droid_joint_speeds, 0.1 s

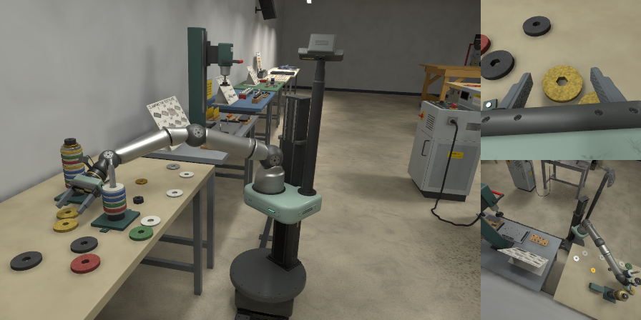R joints 28 66 32 43 27 33 111, 899 -123 62, 79 37 -49, 43 -90 0, 83. Torso joints 350. Base. Camera 1170 996 601, -65 -69 -33, -74 67 3

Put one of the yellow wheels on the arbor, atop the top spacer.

[-0.23, 0.35, -0.12, -0.60, -0.05, 0.17, 0.11, 0.25, 0.001, 0.000, 0.000, 0.00]
